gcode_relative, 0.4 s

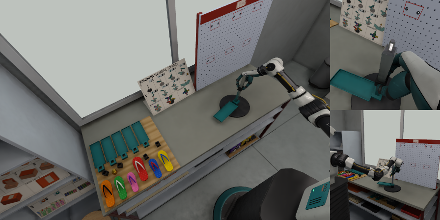R 531 -522 206, 4 45 -89, 99 -13 -2, 23, tips 15 27 124, 24 65 125, 6 64 125, -10 43 56, -22 42 51. Base. Camera 342 337 1025, 47 -39 -79, -75 -65 -12

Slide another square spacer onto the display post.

G91 G1 X-0.7 Y0.6 Z-82.9 A0.0 B0.0 C0.0 S8.2
